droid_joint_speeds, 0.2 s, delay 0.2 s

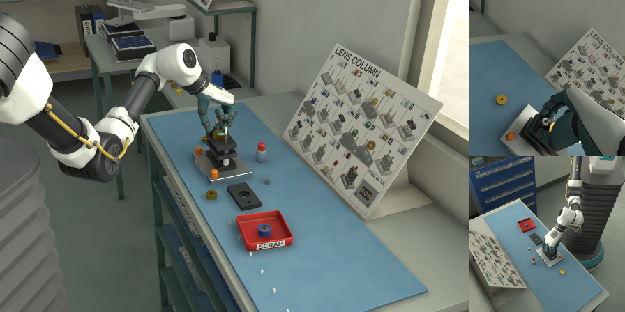R joints 31 0 78 -23 -80 39, 587 -297 982, 0 0 -100, 76 -65 0, 23, tips 15 28 124, 24 66 126, 6 66 125, -10 40 66, -22 40 59. Torso joints 459. Base. Camera -526 -709 1593, 82 27 -51, 31 -95 1

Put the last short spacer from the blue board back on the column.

[0.14, 0.04, 0.19, 0.06, -0.30, -0.13, 0.79, 0.004, 0.021, -0.003, 0.000, -0.010, -0.003, 0.000, -0.005, 0.000, 0.000, 0.000, 0.000, 0.000, 0.000, 0.000, 0.000, 0.000, 0.000, 0.00]
